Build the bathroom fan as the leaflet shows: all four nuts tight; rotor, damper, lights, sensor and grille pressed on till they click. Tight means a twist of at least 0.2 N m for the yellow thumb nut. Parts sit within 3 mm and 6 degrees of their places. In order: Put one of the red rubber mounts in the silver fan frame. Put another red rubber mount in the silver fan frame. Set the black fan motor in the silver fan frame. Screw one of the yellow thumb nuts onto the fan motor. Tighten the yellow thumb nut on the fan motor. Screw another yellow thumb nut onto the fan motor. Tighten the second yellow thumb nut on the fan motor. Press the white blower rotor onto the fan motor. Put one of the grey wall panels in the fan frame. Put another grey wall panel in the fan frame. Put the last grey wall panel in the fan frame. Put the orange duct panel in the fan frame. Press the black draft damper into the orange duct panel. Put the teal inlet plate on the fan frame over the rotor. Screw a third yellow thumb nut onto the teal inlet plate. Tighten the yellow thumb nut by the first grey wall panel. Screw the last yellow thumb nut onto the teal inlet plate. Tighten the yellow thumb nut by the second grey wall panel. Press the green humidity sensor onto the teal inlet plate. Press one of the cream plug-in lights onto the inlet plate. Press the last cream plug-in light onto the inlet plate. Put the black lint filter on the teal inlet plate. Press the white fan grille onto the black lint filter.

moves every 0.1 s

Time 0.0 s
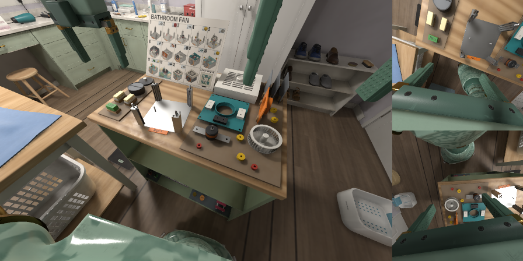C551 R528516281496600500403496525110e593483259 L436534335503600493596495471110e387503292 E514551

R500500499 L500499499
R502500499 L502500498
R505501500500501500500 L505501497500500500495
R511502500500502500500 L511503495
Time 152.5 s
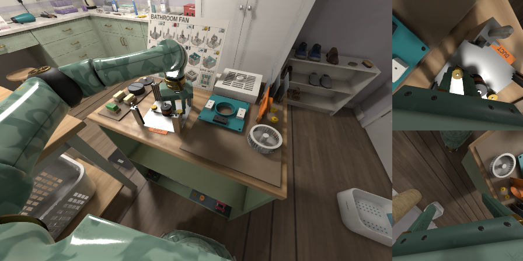C551 R604535282497600502429496570110e629507220 L480589354495600506400496496024e416540316 E514551

L500500501500549500500
L500499501501549500500
L500499501501549500500
L500499501501549500500
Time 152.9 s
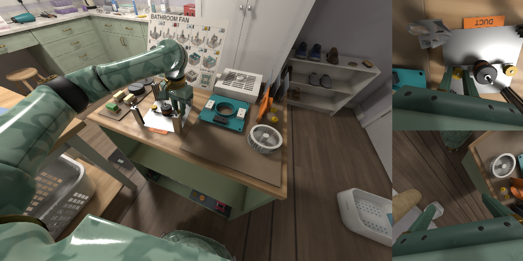C551 R604535282497600502429496570110e629507220 L483589353500600507423495563024e417545316 E514551

L500499501500549500500
L500499501500549499500
L500499500500549499500
L500499500501547500500
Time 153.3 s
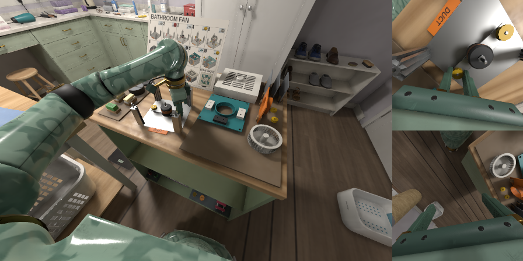C551 R604535282497600502429496570110e629507220 L485589350505600505484496599024e418550315 E514551

L500499500501539500500
L500499500500528500500
L500500500500515500500
hold
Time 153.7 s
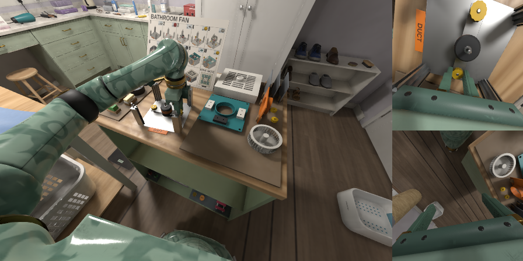C551 R604535282497600502429496570110e629507220 L485589349507600503526496596024e420552315 E514551

L500500499500501500500
hold
L500500499500500500508
hold
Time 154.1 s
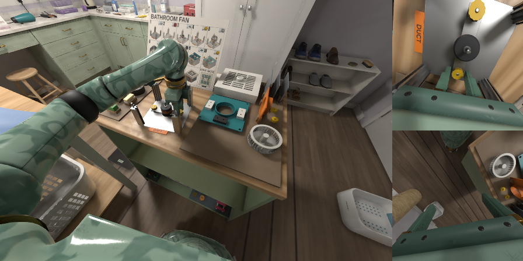C551 R604535282497600502429496570110e629507220 L485589348507600503527496596032e420553315 E514551

hold
hold
L500499500500498499500
L500499500500490499500
L500499500500479500500
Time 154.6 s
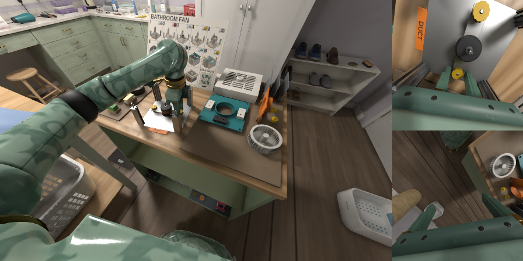C551 R604535282497600502429496570110e629507220 L485589349507600503521496598032e419552315 E514551

L500500499500466501500
L500499499500457500500
L500499499500452500500
L500499500500451500500
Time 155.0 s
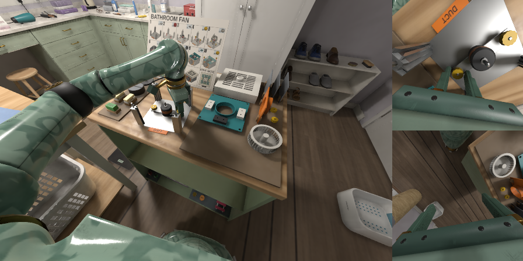C551 R604535282497600502429496570110e629507220 L484589351503600506456496589032e418548315 E514551

L500500500500451500500
L500500499501451500500
L500499499501450500500
L500498500500451500500
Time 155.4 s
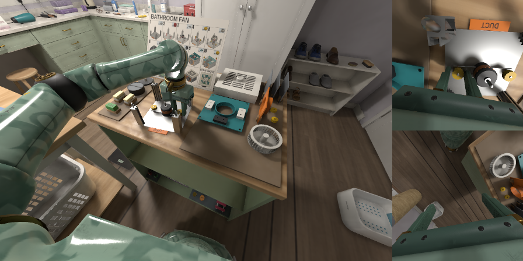C551 R604535282497600502429496570110e629507220 L483589353498600508411495546032e417543316 E514551

L500499500500451500500
L500499500500451500500
L499499500500451499500
L499499499500451499500
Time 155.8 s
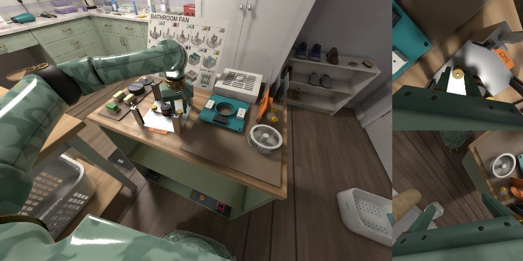C551 R604535282497600502429496570110e629507220 L479589354494600504405496468032e416538316 E514551

L500499499500451500500
L501499499500451500500
L500499499500451500500
L499499499500451500500
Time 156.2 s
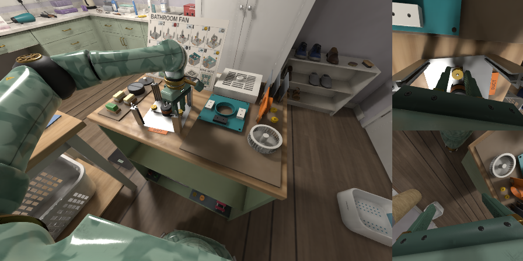C551 R604535282497600502429496570110e629507220 L477589351492600499450496413032e416533316 E514551

L499499500500451500500
L500500500500452500500
L500499500500451500500
L500499500500451500500
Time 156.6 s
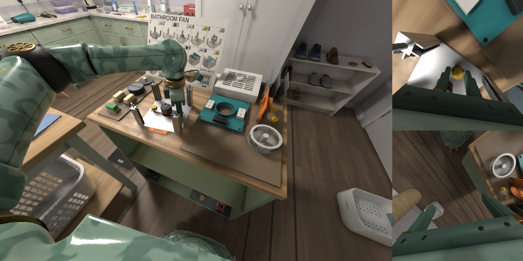C551 R604535282497600502429496570110e629507220 L476589348495600495520496402032e416528316 E514551

L500499499500451500500
L500499499500451499500
L500499499500451499500
L499499499499451500500
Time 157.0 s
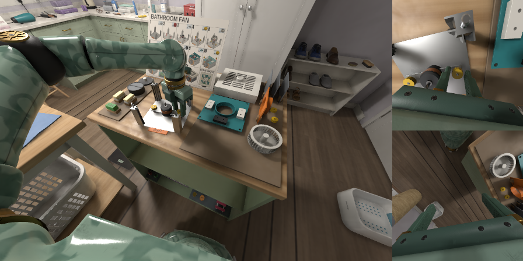C551 R604535282497600502429496570110e629507220 L478589346500600493579495439032e417524316 E514551

L499499499499451500500
L500500500500452500500
L500500499500451500500
L500499499500451500500
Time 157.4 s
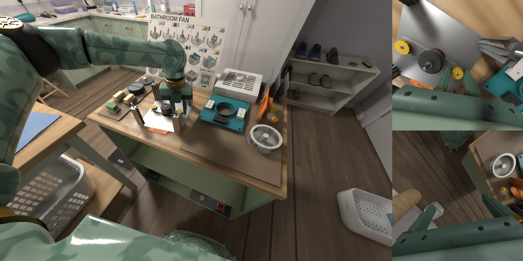C551 R604535282497600502429496570110e629507220 L481589345505600494600495507032e418519316 E514551

L499499500500451500500
L499499500500453500500
L500499499500461500500e506486498
L500499499500471500500
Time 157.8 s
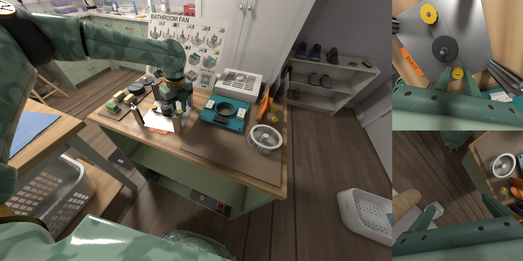C551 R604535282497600502429496570110e629507220 L483589346507600498580496560032e420513315 E514551

L500500499500485500500
hold
hold
hold
L500499500500505500500
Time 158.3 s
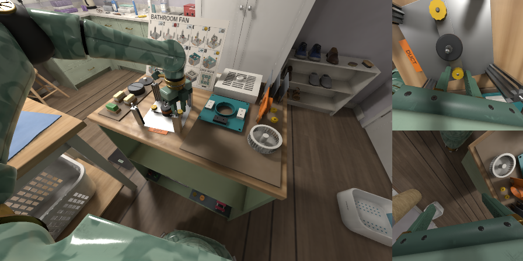C551 R604535282497600502429496570110e629507220 L484589346508600498571496570032e421512315 E514551

L500499500500511500503
L500499500500514500500
L500499500501513500496
L500499500501508500500
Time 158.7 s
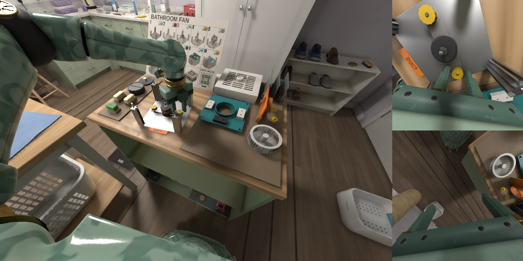C551 R604535282497600502429496570110e629507220 L483589346507600498582495556031e420513315 E514551

L500499499500503500500
hold
L500500500500500500469
hold
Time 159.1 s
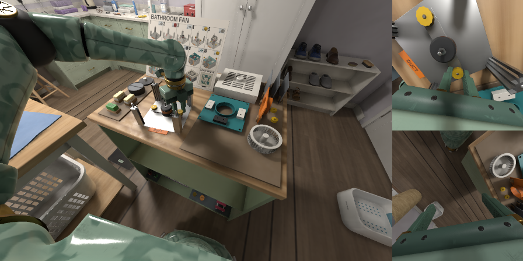C551 R604535282497600502429496570110e629507220 L483589346507600497584496554024e421514315 E514551

hold
hold
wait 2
L500500500500503500500
L500500500500507500500
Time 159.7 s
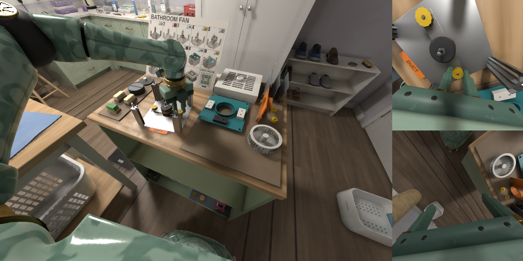C551 R604535282497600502429496570110e629507220 L483589346507600497585495552024e420514315 E514551

L500500500500512500500
L500500500500514500500
L500500500500513500500
L500500500500510500500
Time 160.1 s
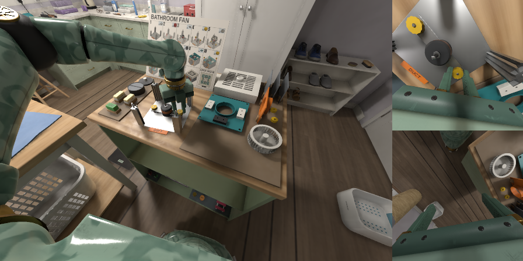C551 R604535282497600502429496570110e629507220 L482589346507600496593495535024e420515316 E514551

hold
L500500500500502500500
hold
hold
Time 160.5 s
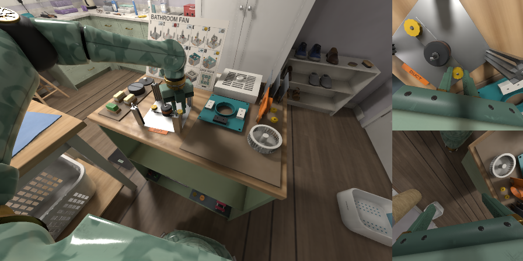C551 R604535282497600502429496570110e629507220 L482589346507600496594495532024e419516316 E514551

L500500500500505500500
L500500500500510500500
L500500500500516500500
L500500500500520500500
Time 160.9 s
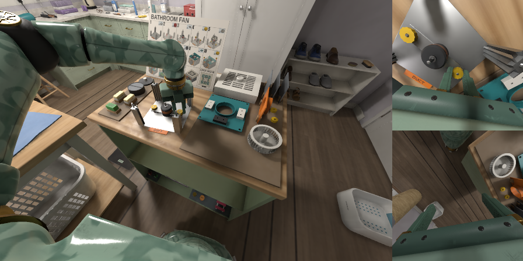C551 R604535282497600502429496570110e629507220 L481589345506600495599495515024e419517316 E514551

L500500500500519500500
L500500500500514500500
L500500500500508500500
hold
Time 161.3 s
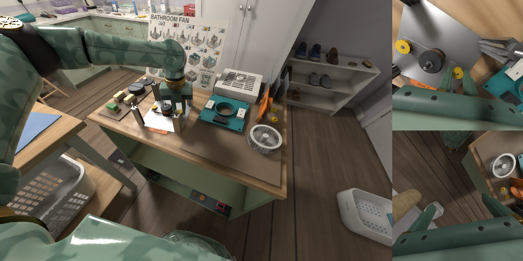C551 R604535282497600502429496570110e629507220 L481589345505600494600495498024e418519316 E514551

hold
L500500500500504500500
L500500500500510500500
L500500500500517500500
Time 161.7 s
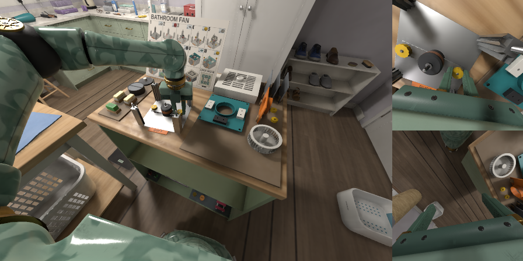C551 R604535282497600502429496570110e629507220 L480589345504600493599495488024e418519316 E514551

L500500500500521500500
L500499500500518500500
L500499500500513500500
L500499500500508500500
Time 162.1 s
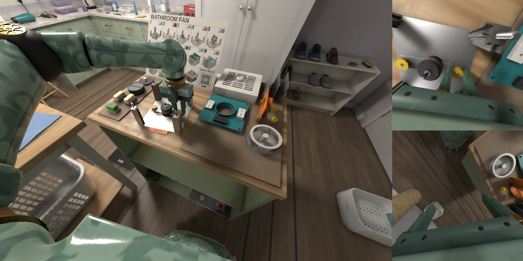C551 R604535282497600502429496570110e629507220 L479589345502600492594495465024e418521316 E514551

hold
hold
L500499500500504500500
L500500500500510500500
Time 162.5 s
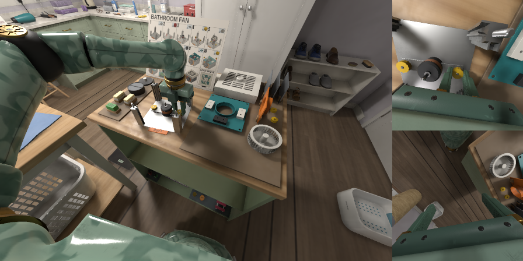C551 R604535282497600502429496570110e629507220 L479589346502600492592495460024e418522316 E514551

L500500500500517500500
L500500500500521500500
L500500500500518500500
L500500500500513500500
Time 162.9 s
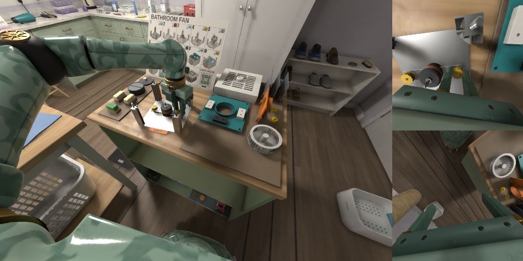C551 R604535282497600502429496570110e629507220 L478589346500600492578495438024e417523316 E514551

L500500500500508500500
hold
hold
L500500500501504500500
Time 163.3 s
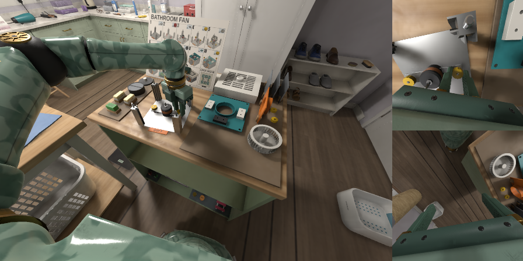C551 R604535282497600502429496570110e629507220 L478589346499600492575495434024e417524316 E514551

L500499500500510500500
L500500500500517500500
L500500500500520500500
L500499500500518500500
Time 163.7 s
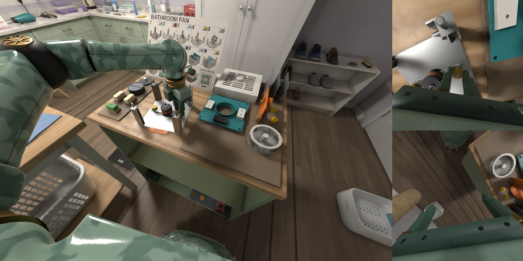C551 R604535282497600502429496570110e629507220 L477589347497600492559495420024e417526316 E514551

L500499500500514499500
L500499500500508499500
hold
hold
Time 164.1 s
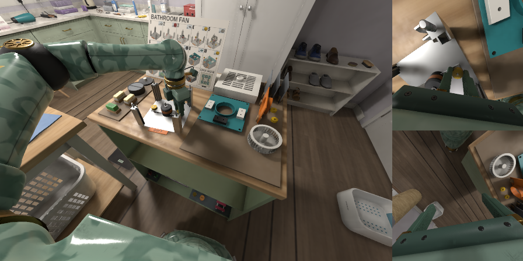C551 R604535282497600502429496570110e629507220 L477589347497600493548495413024e417527316 E514551

L500499500500505500500
L500499500500510500500
L500499500500516500500
L500500500500520500500
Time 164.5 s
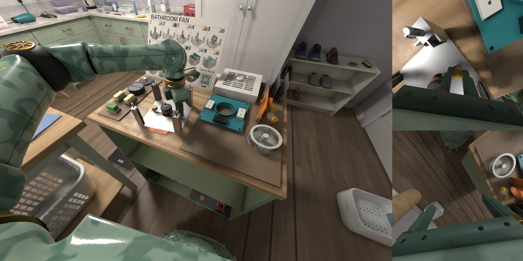C551 R604535282497600502429496570110e629507220 L476589348496600493532495405024e417528316 E514551

L500500500500519500500
L500500500500514500500
L500500500500508500500
hold
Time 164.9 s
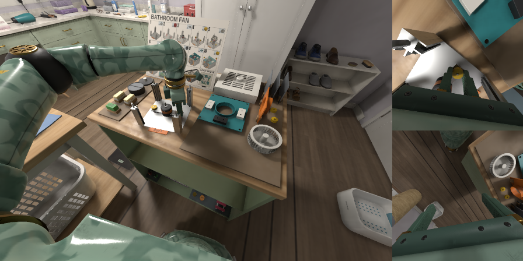C551 R604535282497600502429496570110e629507220 L476589349495600494515495401024e416529317 E514551

hold
L500500500500504500500
L501500500500510500500
L500500500500517500500
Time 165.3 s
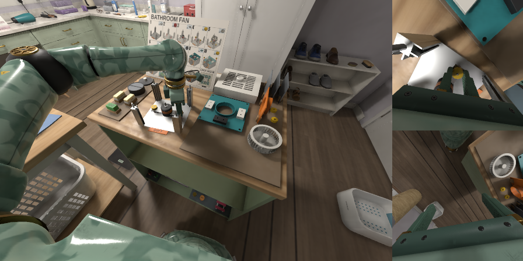C551 R604535282497600502429496570110e629507220 L476589349494600495506495400024e416530317 E514551

L500500500500521500500
L500499500500518500500
L500500500500514500500
L500500500500508500500
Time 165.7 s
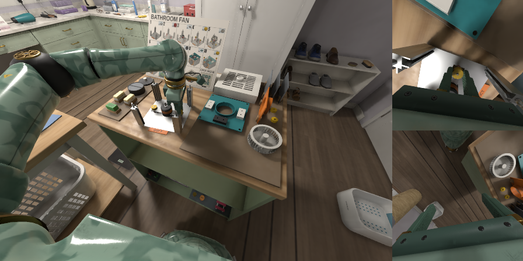C551 R604535282497600502429496570110e629507220 L476589350493600497482495402024e416531317 E514551

hold
hold
L500500500500505500500
L500500500500511500500
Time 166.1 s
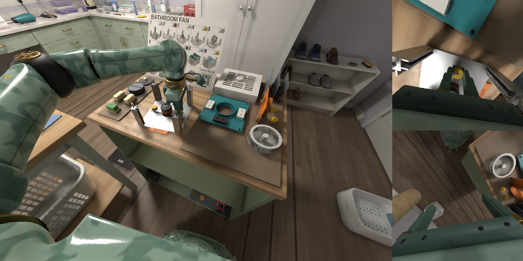C551 R604535282497600502429496570110e629507220 L476589351493600497476496403024e416532317 E514551

L500500500500517500500e501500500
L500500500500520500500
L500500500500519500500
L501499500500514500500
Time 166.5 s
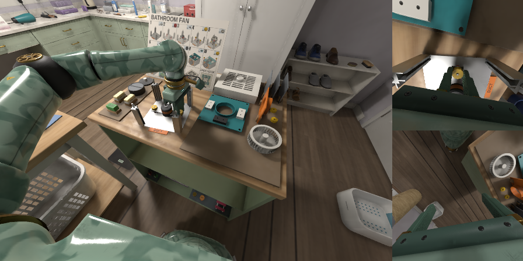C551 R604535282497600502429496570110e629507220 L477589352493600499453496412024e416533317 E514551

L501499500500508500500
hold
hold
L500499500500505500500
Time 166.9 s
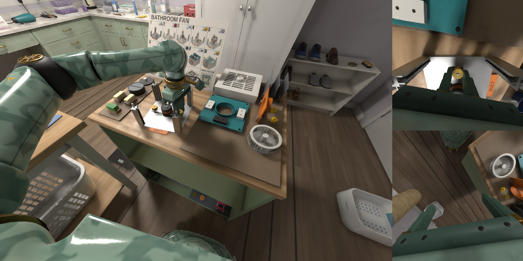C551 R604535282497600502429496570110e629507220 L477589352493600499448496414024e416533317 E514551

L500499500500510500500
L500499500500513500500
L500499500500512500500
L500499500500508500500
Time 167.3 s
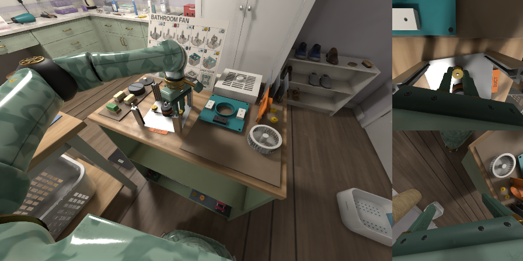C551 R604535282497600502429496570110e629507220 L477589352493600500436495423024e416534317 E514551

hold
hold
L501499499500506500500
L501499499500510500500
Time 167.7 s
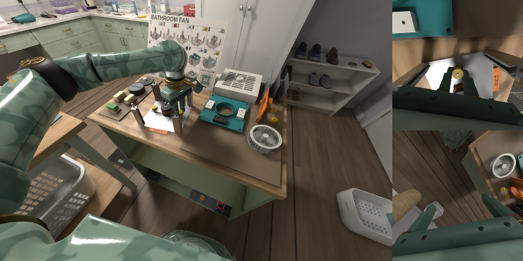C551 R604535282497600502429496570110e629507220 L477589353492600501432495427024e416535316 E514551

L501499499500512500500
L501499499500512500500
hold
L501499499500504500500
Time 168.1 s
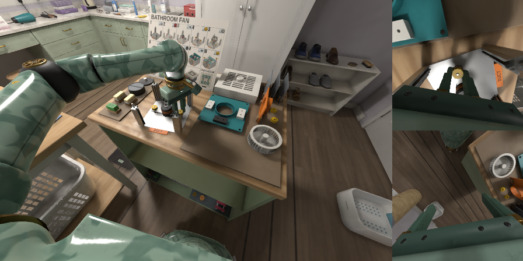C551 R604535282497600502429496570110e629507220 L478589353492600501424495435024e416535317 E514551

hold
hold
L501499499500501500514
L501499499500501500508
